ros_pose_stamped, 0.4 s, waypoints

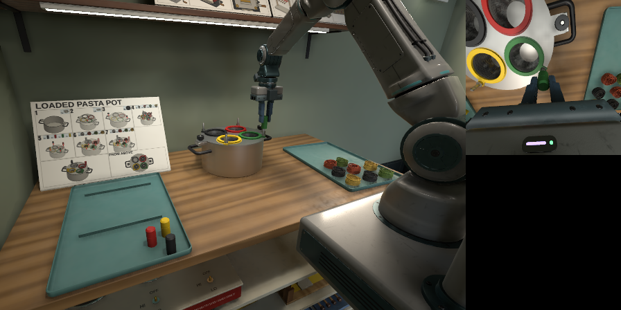R 620 16 1086, 0 0 -100, -1 -100 0, 20. Base. Camera -141 531 1308, 83 -42 -38, -44 -90 2
pose: {position: {x: 0.6203, y: 0.0162, z: 1.0861}, orientation: {x: -1.000, y: 0.004, z: 0.001, w: 0.001}}
gripper: {position: 0.0203}
base: {forward: 0.0000, left: 0.0000, turn_left: 0.000}

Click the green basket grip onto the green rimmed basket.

pose: {position: {x: 0.6204, y: 0.0164, z: 1.0812}, orientation: {x: -1.000, y: 0.004, z: 0.001, w: 0.000}}
gripper: {position: 0.0000}
